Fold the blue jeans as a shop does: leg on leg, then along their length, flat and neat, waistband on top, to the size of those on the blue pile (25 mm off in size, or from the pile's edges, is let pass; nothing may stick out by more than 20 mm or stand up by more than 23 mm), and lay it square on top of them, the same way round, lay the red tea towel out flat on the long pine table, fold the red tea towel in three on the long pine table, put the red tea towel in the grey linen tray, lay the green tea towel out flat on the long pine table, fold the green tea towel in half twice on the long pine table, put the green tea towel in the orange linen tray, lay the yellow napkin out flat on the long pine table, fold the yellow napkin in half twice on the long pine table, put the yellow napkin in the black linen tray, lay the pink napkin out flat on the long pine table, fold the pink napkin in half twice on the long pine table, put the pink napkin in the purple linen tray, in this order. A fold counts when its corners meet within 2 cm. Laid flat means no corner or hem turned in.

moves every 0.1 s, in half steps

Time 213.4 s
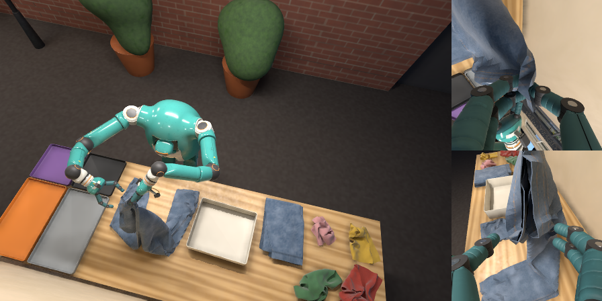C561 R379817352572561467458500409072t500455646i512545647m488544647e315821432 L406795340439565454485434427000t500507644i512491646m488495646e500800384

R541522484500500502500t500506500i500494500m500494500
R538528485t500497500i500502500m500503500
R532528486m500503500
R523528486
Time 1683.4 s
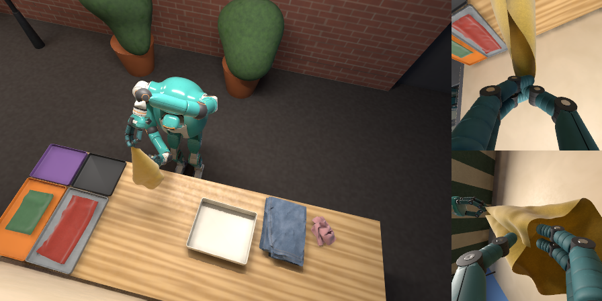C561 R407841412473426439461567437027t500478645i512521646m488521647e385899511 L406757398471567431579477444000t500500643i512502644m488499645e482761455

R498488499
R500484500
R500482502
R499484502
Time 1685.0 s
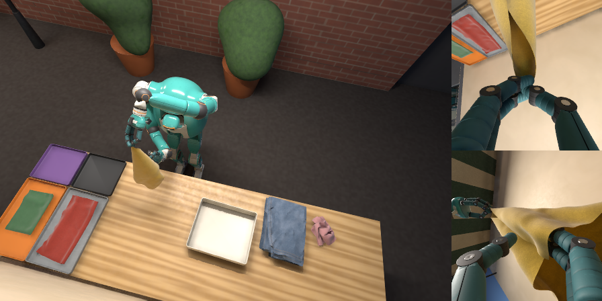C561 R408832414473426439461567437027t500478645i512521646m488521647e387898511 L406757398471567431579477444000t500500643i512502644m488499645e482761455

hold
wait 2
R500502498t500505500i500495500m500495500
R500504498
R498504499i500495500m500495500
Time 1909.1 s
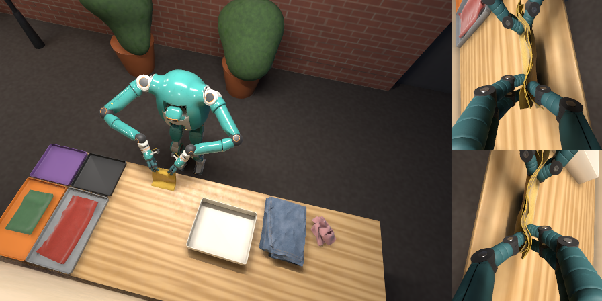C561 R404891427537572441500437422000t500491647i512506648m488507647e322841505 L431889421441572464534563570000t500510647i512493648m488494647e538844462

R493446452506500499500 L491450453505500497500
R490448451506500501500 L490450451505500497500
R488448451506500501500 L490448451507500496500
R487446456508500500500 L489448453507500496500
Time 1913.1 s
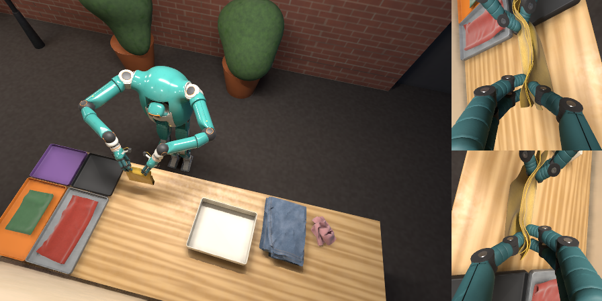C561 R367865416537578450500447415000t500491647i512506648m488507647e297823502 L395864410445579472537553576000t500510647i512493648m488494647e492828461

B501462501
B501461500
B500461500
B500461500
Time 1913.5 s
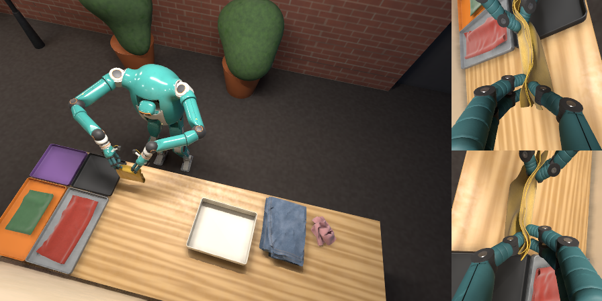C561 R351865420537578450500447415000t500491647i512506648m488507647e281823506 L378864414445579472537553576000t500510647i512493648m488494647e476828464

B500461500
B500461500
B500461500
B500461500
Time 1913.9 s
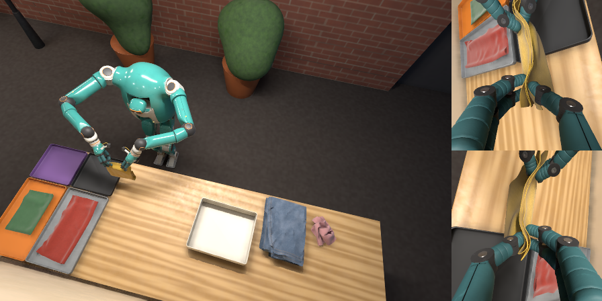C561 R335865424537578450500447415000t500491647i512506648m488507647e264823509 L362864418445579472537553576000t500510647i512493648m488494647e460828468

B500462500
B500464500
B500466500
B500468500
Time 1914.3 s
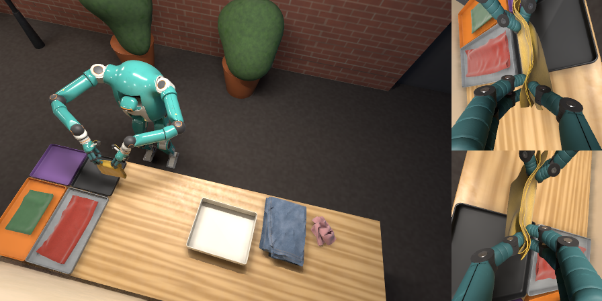C561 R319865428537578450500447416000t500491647i512506648m488507647e248823513 L346864421445579472537553576000t500510647i512493648m488494647e444828472

B500469500
B500471500
B500473500
B500476500
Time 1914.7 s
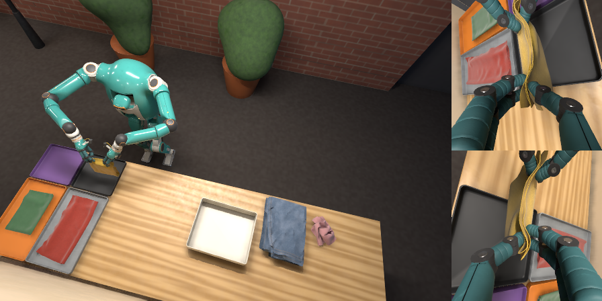C561 R306865431537578450500447416000t500491647i512506648m488507647e236823516 L334864424445579472537553576000t500510647i512493648m488494647e432828475

B500478501
B500481501
B500484500
B500487499
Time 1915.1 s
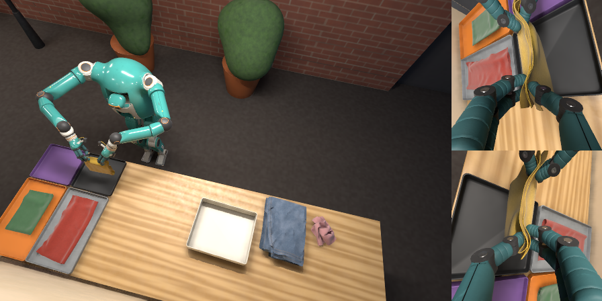C561 R298865432538578450500447416000t500491647i512506648m488507647e228823518 L325864426445579472537553576000t500510647i512493648m488494647e423828477

B500489500
B500492500
hold
hold
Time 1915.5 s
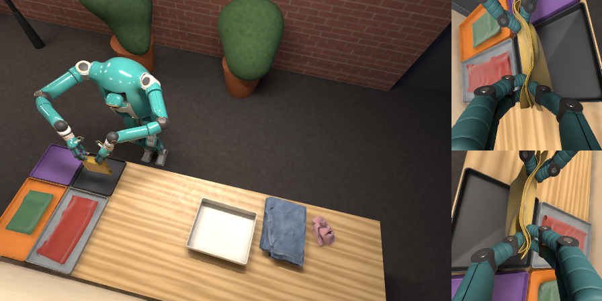C561 R295865433538578450500446416000t500491647i512506648m488507647e224823519 L322864427445579472537553576000t500510647i512493648m488494647e420828478

hold
hold
hold
hold
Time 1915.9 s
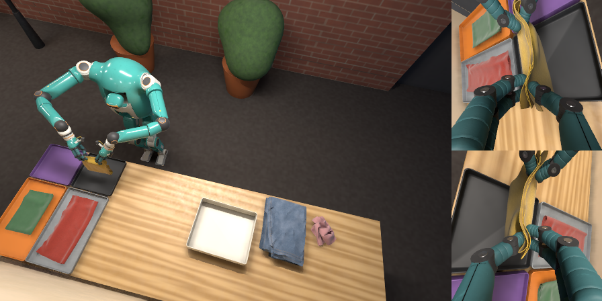C561 R295865433537578450500447415000t500491647i512506648m488507647e225823519 L322864427445579472537553576000t500510647i512493648m488494647e420828478

hold
hold
R497500495 L497500495
R491500488498500500500 L493500487498500500500
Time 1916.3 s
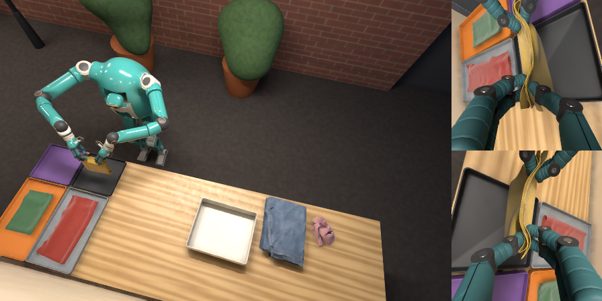C561 R295865432537578450500446416000t500491647i512506648m488507647e225823519 L322864426445579472537553576000t500510647i512493648m488494647e420828477

R487500478 L489502478
R482500469496500499500 L485502471497500503500
R477500462 L479506464495500503500
R473502457496502501500 L476508460494500501500
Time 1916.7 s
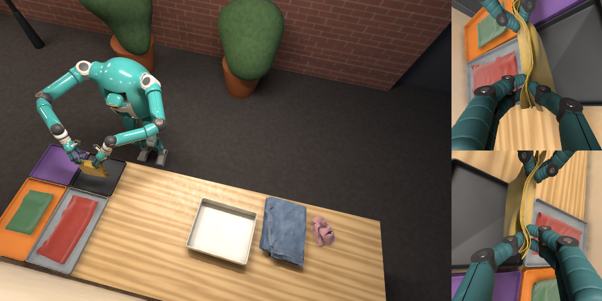C561 R291865425538577449500445417000t500491647i512507648m488507647e226824517 L318865419444577470537556574000t500510647i512493648m488494647e415829476

R473504455494502501500 L476510458494502501500
R477510456492500500500 L478512458495502503500
R478520458492500500500 L479520456493500504500
R476528460492500500500 L479526456493498504500
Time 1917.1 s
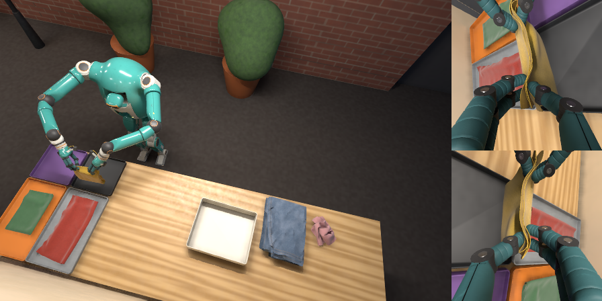C561 R286868416537574444500440420000t500491647i512507648m488507647e229827515 L313868410442574467536560572000t500510647i512493648m488494647e407831474

R480536468492500500500 L481532465493498504500
R484542475492500500500 L486536477493500504500
R490548486 L492542485494500501500
R494552493496502501500 L496548493496500501500
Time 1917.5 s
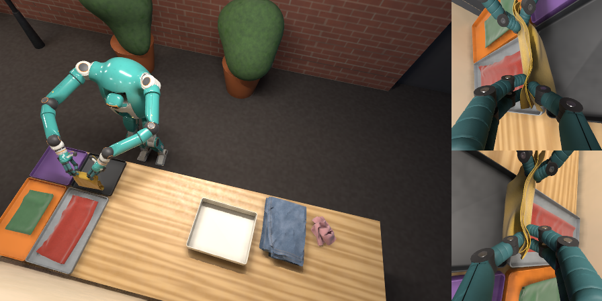C561 R283877411538572441500437423000t500491647i512507648m488507647e232833514 L310877405440572464535563569000t500510647i512493648m488494647e402836474

R498552499 L497550497
R501548504498500500500 L499550502498500500500
R505544513496500501500 L501548514498500500500
R508546525 L506544525
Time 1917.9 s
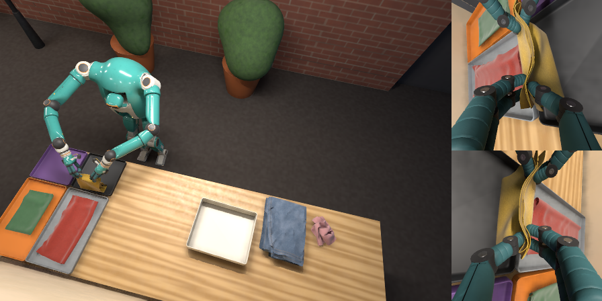C561 R283888413537571440500435424000t500491647i512507648m488507647e232838516 L310888406440571463534564568000t500510646i512493648m488494647e402842476

R508542533498500499500 L510542533499500502500
R509538537 L509540537497500503500
R509538537498500500500 L511538537
R507538537498500500500 L510536535
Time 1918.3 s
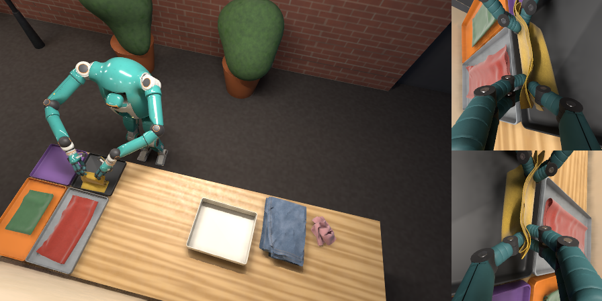C561 R285896420537570438500434425000t500491647i512507648m488507647e227843520 L312896414439570462533566567000t500510647i512493648m488494647e408847478

R507538537 L510538535498500500500
R509538537 L509538537
R509534537498500500500 L511536538
R509532537 L512532540
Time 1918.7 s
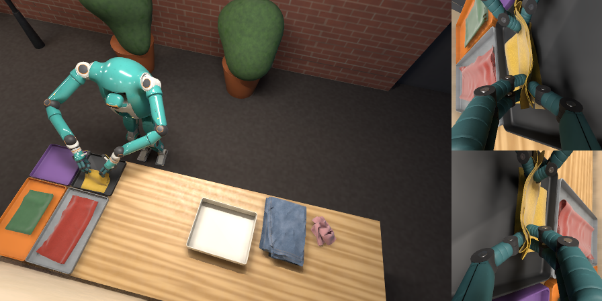C561 R287904429537569438500433426000t500491647i512507648m488507647e224847525 L314904422439569461533567567000t500510647i512493648m488494647e413852481

R507532539 L512528542
R507530539 L510526543
R507526537 L509524539
R507520531 L509520531
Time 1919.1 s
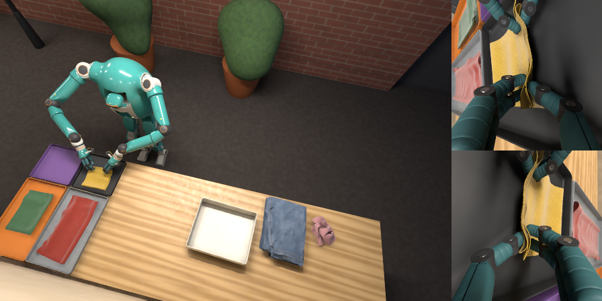C561 R289910437537569438500433426000t500491647i512507648m488507647e222852530 L316909431439569461533567567000t500510647i512493648m488494647e418856485

R506514523 L509514520
R504508516 L505508513
R502504508 L501502506
Rt500518491i500486493m500487494
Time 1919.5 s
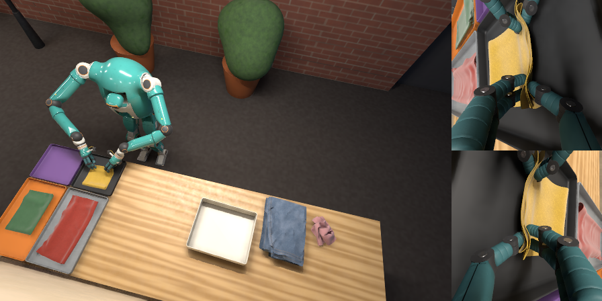C561 R289912440537569438500433426000t500491647i512507648m488507647e221854532 L317911433439569461533567567000t500510647i512493648m488494647e420858486

Rt500515493i500488495m500489495
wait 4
R500492492 L498492492m500521489
R500484482t500507496i500496497m500497497 L494486483t500482489i500513492m500511493
R499484480t500491498i500511499m500511499 L491484481t500503497i500494498m500492499
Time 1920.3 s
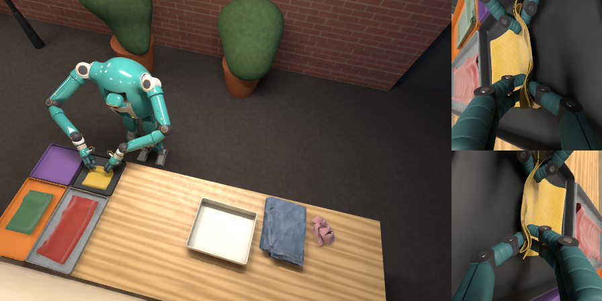C561 R289910438537569438500433426000t500490646i512507648m488507647e221853531 L317909432439569461533567567000t500510646i512492648m488494647e419857485

R501490485t500481499i500519499m500520499 L493488487t500519499i500481499m500481500
R503494495502500500500t500478500i500522500m500522500 L497496497t500522500i500477500m500477500
R503498503504500499500t500485500m500515500 L501500504504500499500i500482501
R502502510510500500500t500494500i500508500m500507500 L502504510509500496500t500507500i500492500m500491500
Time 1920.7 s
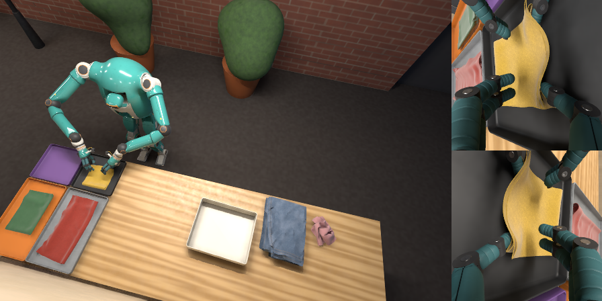C561 R290909436537570439499434425039t500471645i512527647m488527646e222852529 L316908431439570462534566568039t500529645i512473647m488474646e418855484

R503502512516500500500t500499500i500502500m500502500 L501502512515500492500
R503502514520500499500 L499502515519500491500
R504502518523500501500 L500502516520500491500
R504500518521500501500 L502500518518500490500
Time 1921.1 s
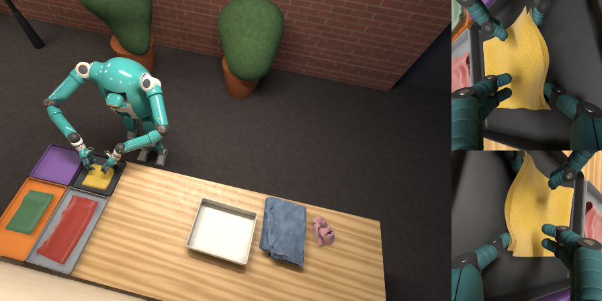C561 R290909440537578449499445416043t500469645i512529647m488529646e223848526 L316909434444578471537554575043t500531645i512471647m488471647e416852482

R507498519518500500500 L503498520516500490500
R507492519512500499500 L503494520511500493500
R507484519508500500500 L505486519507500496500
R504478516 L504478518
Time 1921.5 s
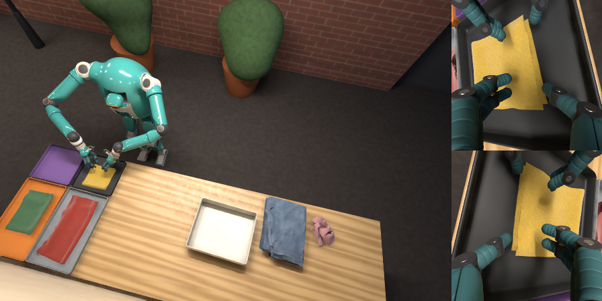C561 R292908444537582457499454411042t500469645i512529647m488529646e223845525 L317908438448583478540546580043t500531645i512471647m488471647e415849481

R503470514 L505470513
R502464510 L503466512
R501462506 L500464508
R501476504 L500478502
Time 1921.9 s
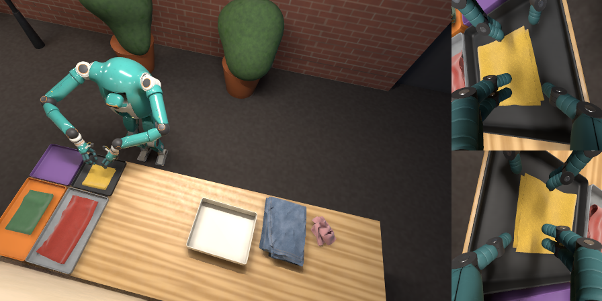C561 R292901446537583457499454411042t500469645i512529647m488529646e221841526 L318901441448583479540545580043t500531645i512471647m488471647e417846480

R500492500 L500492500
hold
hold
R499484504 L505484503500500502500
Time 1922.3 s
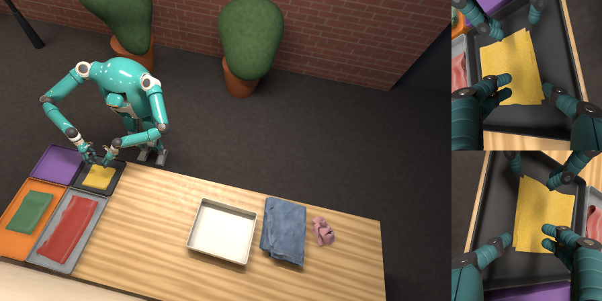C561 R292900446537583458499455411042t500469645i512529647m488529646e221841526 L318900441448583479540545580043t500531645i512471647m488471647e418845480

R498468511500500498500 L514468507
R494446520499500496500 L523448511500500502500
R490434527501500496500 L528436514503500503500
R484426528501500496500 L532426515503498503500
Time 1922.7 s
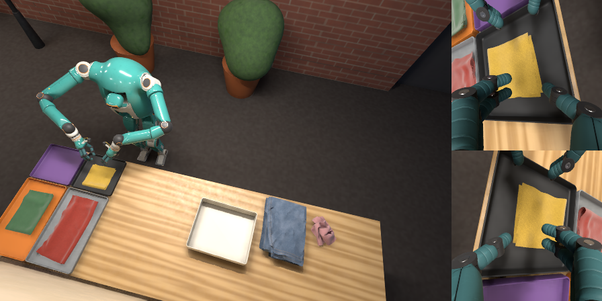C561 R291889450539582457498454411042t500469645i512529647m488529646e216835529 L322889443446582479538546580043t500531645i512471647m488471647e423840481

R480426529501502496500 L537426516503498503500
R476430530501506496500 L537426516501496504500
R474436531499506496500 L534432514501494504500
R477450524499504496500 L529448512503494503500
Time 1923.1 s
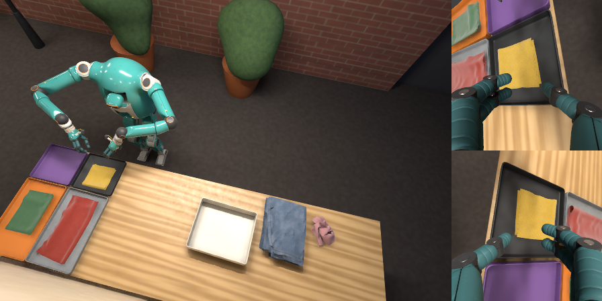C561 R286874457540580456494454411042t500469645i512529647m488529646e210827535 L330873446445580478534546582043t500531645i512471647m488471647e432832484

R481466515501504498500 L522466507
R489484505 L513484503
R498496500500500500500
hold
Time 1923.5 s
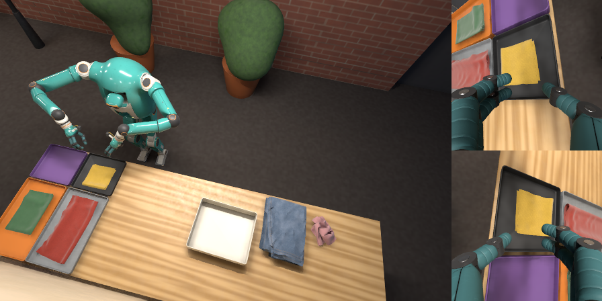C561 R284869459540580455492455411042t500469645i512529647m488529646e208824538 L333869447445580478533545583043t500531645i512471647m488471647e436829485

hold
hold
B500501500
B500503500
R500500500 B500505500
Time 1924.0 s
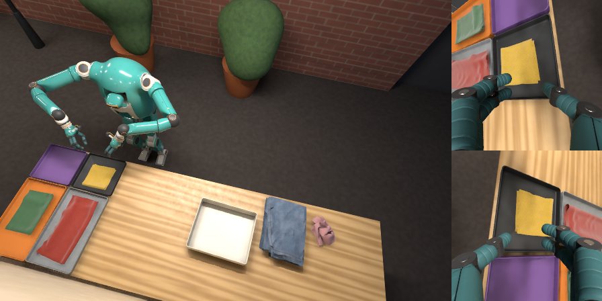C561 R284869459540580455492454411042t500469645i512529647m488529646e208825538 L333869447445580478533545583043t500531645i512471647m488471647e436829485

B500506500
B500508500
B500510500
B501512500
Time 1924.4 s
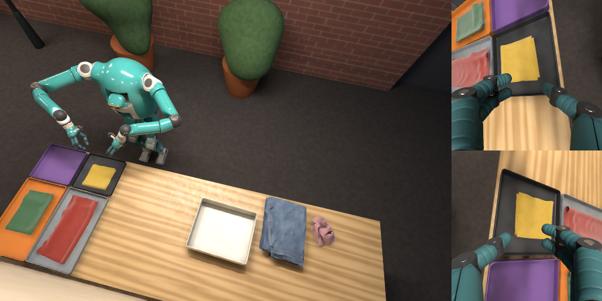C561 R287869458540580455492454411042t500469645i512529647m488529646e212824537 L336869447445580478533545583043t500531645i512471647m488471647e439829484

B501514500
B500516500
B500518500
B501519500
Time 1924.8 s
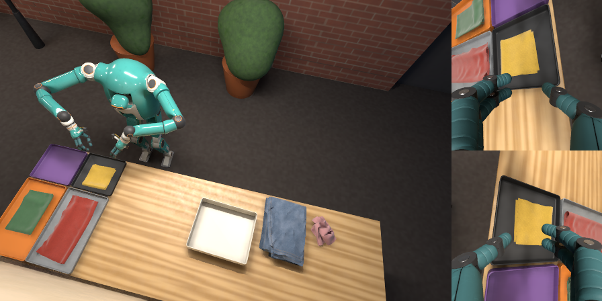C561 R294869456540580455492455411042t500469645i512529647m488529646e218825536 L343869445445580478533545583043t500531645i512471647m488471647e446829483

B501521500
B501523500
B500524501
B500525501
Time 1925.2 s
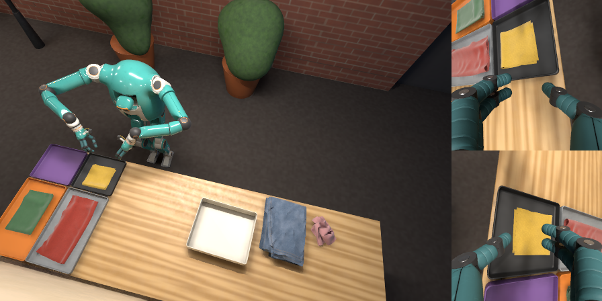C561 R303869453540580455492455411042t500469645i512529647m488529646e228824533 L353869442445580478533545583043t500531645i512471647m488471647e455829480

B501527500
B501529500
B501530500
B501531500
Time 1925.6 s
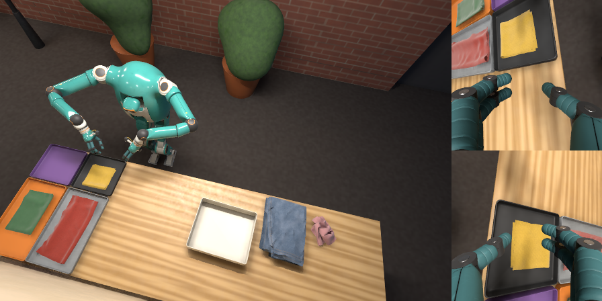C561 R315869450540580455492455411042t500469645i512529647m488529646e240825530 L365869439445580478533545583043t500531645i512471647m488471647e467829477

B501532500
B501533500
B501535500
B501536500
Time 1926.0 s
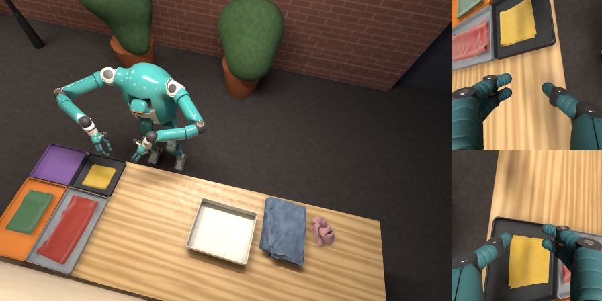C561 R329869447540580455492454411042t500469645i512529647m488529646e254824526 L379869435445580478533545583043t500531645i512471647m488471647e481829473

B501536501
B501537501
B501538500
B501539500
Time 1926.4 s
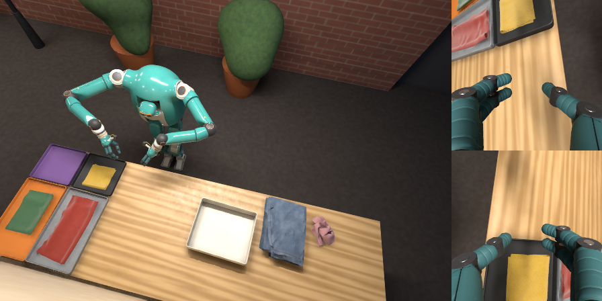C561 R345869442540580455492454411042t500469645i512529647m488529646e269824522 L394869431445580478533545583043t500531645i512471647m488471647e497829469

B501539500
B501540500
B501540500
B501540501
